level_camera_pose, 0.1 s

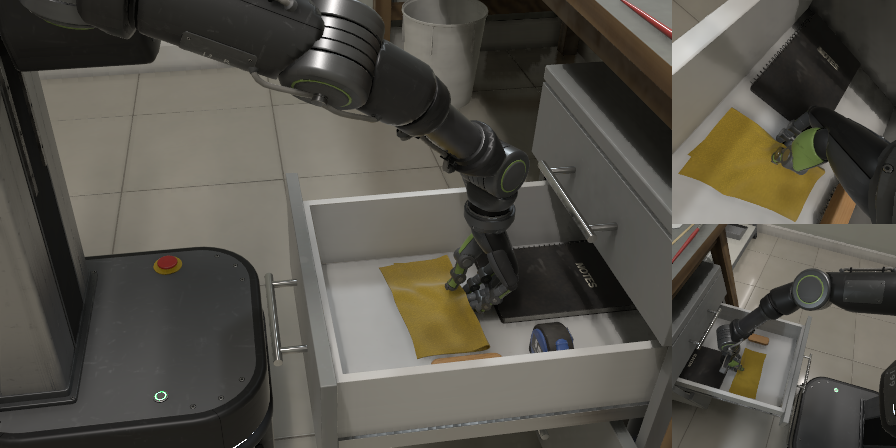R 176 724 838, -57 82 -3, 82 57 4, 14, tips 16 36 113, 25 66 113, 6 67 114, -11 67 112, -28 65 100. Camera 752, 0 59 81, 100 1 0
R544681460443582497582557504014t500500500i500500500m500500500r500500500l500500500

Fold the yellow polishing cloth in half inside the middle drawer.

R546679460446584496584554505015t500498500i500501500m500499500r500499499l500502500
